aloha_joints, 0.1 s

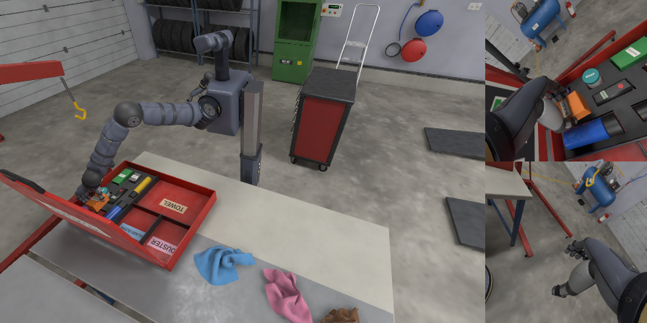R joints -21 66 17 144 59 -70 22, 365 -280 183, 0 0 -100, 92 39 0, 79, tips 15 -1 124, 21 94 126, 4 94 125, -13 95 122, -27 93 108. L joints -46 129 -24 81 52 25 74, 487 597 132, 0 0 -100, -100 6 0, 45, tips 15 -16 124, 21 -75 125, 4 -76 125, -13 -76 122, -28 -72 109. Torso joints 753. Base. Camera -356 1059 982, 20 -71 -67, -96 -28 1
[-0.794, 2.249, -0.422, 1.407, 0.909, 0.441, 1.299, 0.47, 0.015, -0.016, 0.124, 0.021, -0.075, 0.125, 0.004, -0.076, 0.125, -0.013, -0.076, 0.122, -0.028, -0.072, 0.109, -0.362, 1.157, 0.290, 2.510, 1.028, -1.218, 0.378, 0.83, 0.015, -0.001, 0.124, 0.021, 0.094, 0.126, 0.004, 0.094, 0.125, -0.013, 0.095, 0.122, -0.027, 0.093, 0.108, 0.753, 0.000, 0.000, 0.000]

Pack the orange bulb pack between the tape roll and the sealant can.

[-0.981, 2.245, -0.340, 1.205, 0.870, 0.574, 1.351, 0.32, 0.016, -0.034, 0.121, 0.020, -0.064, 0.124, 0.004, -0.070, 0.124, -0.012, -0.073, 0.121, -0.027, -0.072, 0.109, -0.366, 1.155, 0.296, 2.508, 1.031, -1.218, 0.374, 0.83, 0.015, 0.000, 0.124, 0.021, 0.094, 0.126, 0.004, 0.094, 0.125, -0.013, 0.095, 0.122, -0.028, 0.096, 0.107, 0.753, 0.000, 0.000, 0.000]
